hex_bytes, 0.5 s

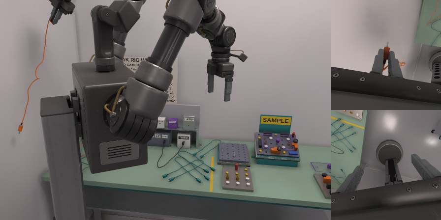R 197 325 1106, 0 100 0, 35 0 -94, 110. L -517 82 1494, -56 79 26, 74 61 -27, 12. Base. Camera 883, 0 33 94, 100 0 0

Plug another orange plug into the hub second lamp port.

800800800800800800000800800800800800800FFF800800800
